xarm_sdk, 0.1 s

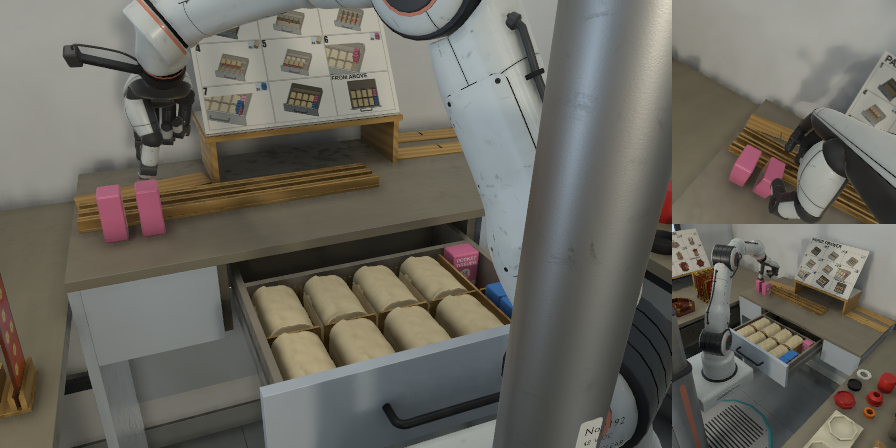R 715 342 253, 7 15 -99, 100 -1 7, 33, tips 22 29 162, 22 104 163, 9 61 105, -14 57 93, -30 56 84. Base. Camera -231 335 583, 85 -30 -44, -34 -94 -1
arm.set_servo_cartesian([715.0, 342.2, 253.1, 176.1, -8.6, 90.1])
arm.set_gripper_position(204)
arm.move_thumb(21.7, 28.8, 161.7)
arm.move_index(22.0, 104.2, 163.4)
arm.move_middle(8.9, 61.4, 104.9)
arm.move_ring(-14.1, 57.0, 93.1)
arm.move_little(-29.9, 55.5, 84.0)
base.move(0.0, 0.0, 0.0)

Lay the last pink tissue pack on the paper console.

arm.set_servo_cartesian([703.3, 322.1, 253.6, 176.5, -7.4, 86.0])
arm.set_gripper_position(201)
arm.move_thumb(21.7, 29.8, 161.7)
arm.move_index(22.1, 103.2, 162.4)
arm.move_middle(8.9, 61.4, 104.6)
arm.move_ring(-14.1, 57.1, 93.6)
arm.move_little(-29.5, 55.4, 84.3)
base.move(-0.2, 0.0, 0.0)
